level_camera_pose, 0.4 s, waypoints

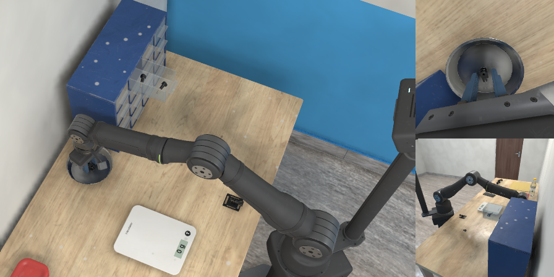R -245 1738 936, 1 100 0, -59 1 -81, 31. Camera 1772, 7 85 52, 100 -8 0
R439935484501600500441501419031

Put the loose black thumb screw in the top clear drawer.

R449921481500600500443501418031
